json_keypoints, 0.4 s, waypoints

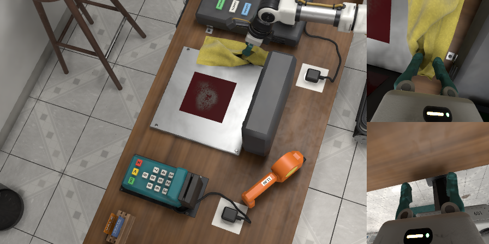R 399 46 53, 0 0 -100, 0 -100 0, 72. L 666 365 60, 28 14 -95, 1 -99 -14, 21. Camera 437 1037 1256, 26 -29 -92, -92 -36 -14
{"right": {"points": [399.6, 46.3, 173.4, 399.4, 92.0, 53.3, 399.4, 0.0, 53.5]}, "left": {"points": [632.6, 348.4, 174.4, 666.4, 344.9, 57.5, 665.9, 385.5, 63.3]}}

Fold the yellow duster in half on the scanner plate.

{"right": {"points": [399.8, 46.2, 173.6, 399.7, 92.1, 53.5, 399.7, 0.1, 53.6]}, "left": {"points": [642.3, 344.6, 159.5, 687.5, 340.3, 45.0, 685.6, 395.2, 55.8]}}
